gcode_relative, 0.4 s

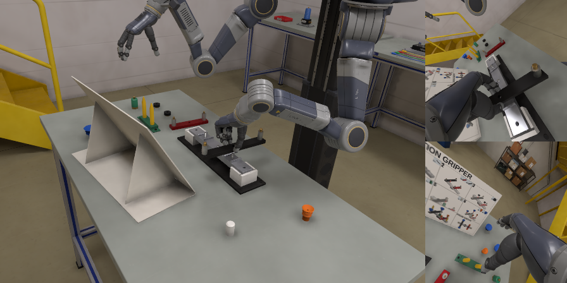R 510 -301 295, 0 0 -100, 100 0 0, 96, tips 15 -12 123, 21 106 124, 4 106 125, -13 107 122, -28 104 102. L 386 77 97, 0 1 -100, -1 100 1, 24, tips 15 -30 124, 24 -69 125, 6 -69 124, -10 -42 56, -22 -42 51. Base. Camera 962 791 635, -50 -71 -50, -83 55 5

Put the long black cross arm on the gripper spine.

T2 G91 G1 X1.8 Y0.7 Z-15.0 A0.1 B1.1 C1.4 S9.6
T2 M100 (thumb) 1.2 -1.5 0.3
T2 M100 (middle) -0.5 1.0 0.4
